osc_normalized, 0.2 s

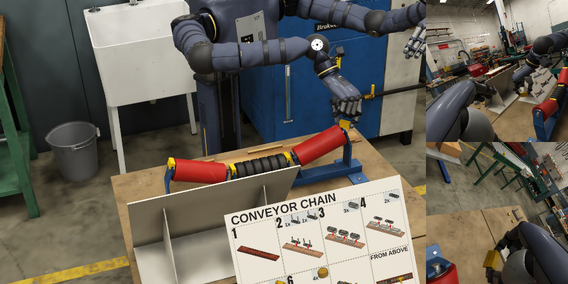R 682 -124 228, 9 -17 -98, 98 21 6, 15, tips 14 26 124, 15 67 125, 6 45 63, -10 43 56, -22 42 51. L 655 161 336, -9 -62 -78, -50 71 -50, 96, tips 15 12 123, 21 -106 124, 4 -106 125, -13 -107 122, -28 -104 102. Camera 1650 -1204 1079, -71 47 -53, 58 81 -7

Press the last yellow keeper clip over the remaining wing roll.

[-0.040, 0.052, 0.035, 0.033, 0.013, -0.168, 1.00, 0.000, 0.000, 0.000, 0.000, 0.000, 0.000, 0.000, 0.000, 0.000, 0.000, 0.000, 0.000, 0.000, 0.000, 0.000, 0.000, 0.000, 0.000, 0.000, 0.000, 0.000, -1.00, 0.000, 0.000, 0.000, 0.000, 0.000, 0.000, 0.000, 0.000, 0.000, 0.000, 0.000, 0.000, 0.000, 0.000, 0.000]
